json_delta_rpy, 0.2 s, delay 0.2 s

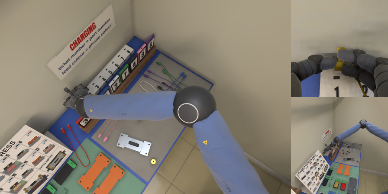R 736 -1069 889, 37 -57 -73, -79 -61 7, 4, tips 0 -17 159, 15 6 161, -15 14 160. Base. Camera 427 -610 1880, -8 -35 -94, -98 19 1

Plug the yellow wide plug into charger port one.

{"arm": {"position": {"x": -0.6, "y": 1.7, "z": -1.2}, "rotation": {"roll": 0.1, "pitch": 0.3, "yaw": 0.0}, "grip": 0.00}}
